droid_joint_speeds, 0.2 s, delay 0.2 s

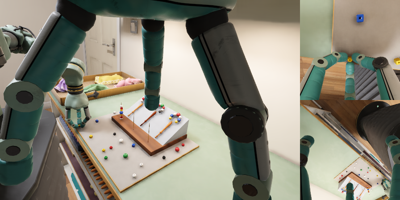R joints 120 42 -78 122 -99 129 96, 330 -170 360, 0 0 -100, -57 82 0, 142, tips 0 -82 147, 71 41 147, -71 41 147. L joints 97 99 -123 139 -137 89 -12, 223 423 24, 0 0 -100, 87 -48 0, 11, tips 0 13 147, 12 -7 146, -12 -7 147. Torso joints 332. Base. Camera 299 -282 448, 29 87 -41, 95 -29 7

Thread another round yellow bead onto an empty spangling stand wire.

[0.00, 0.00, 0.00, 0.00, 0.00, 0.00, 0.00, 0.00, 0.000, 0.000, 0.000, 0.000, 0.000, 0.000, 0.000, 0.000, 0.000, 0.00, 0.00, 0.00, 0.00, 0.00, 0.00, 0.00, 1.00, 0.000, 0.000, 0.000, 0.000, 0.000, 0.000, 0.000, 0.000, 0.000, 0.000, 0.000, 0.000, 0.00]
